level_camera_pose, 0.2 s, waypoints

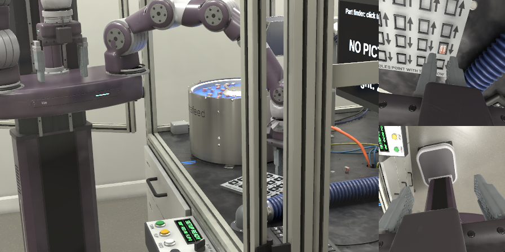R -312 271 1485, 0 100 0, -88 0 -48, 94. L 241 596 1653, 1 100 -1, 68 -1 -73, 19. Base. Camera 673, -1 27 96, 100 4 0
R422568621500600500412500452094 L560649663501600499568499427019 B500500500

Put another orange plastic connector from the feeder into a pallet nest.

L559638665501600499568499427019
